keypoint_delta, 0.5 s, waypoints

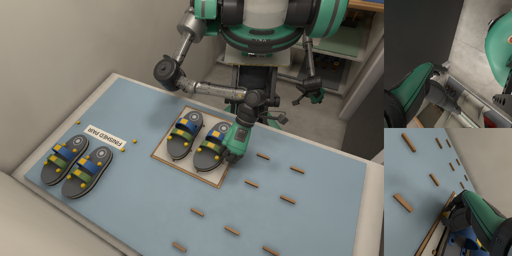R 63 721 383, -27 96 9, -32 0 -95, 8, tips 15 30 124, 15 63 125, 7 43 75, -10 40 66, -21 39 60. L 494 943 837, -5 61 79, -72 -57 39, 96, tips 15 12 123, 21 -106 124, 4 -106 125, -13 -107 122, -28 -104 102. Base. Camera 1596, -8 81 58, 99 10 0

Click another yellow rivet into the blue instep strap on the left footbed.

R500501500497500493502500508t501507500i501493500m500500500r500501500l500500501 L500500500 B500500500
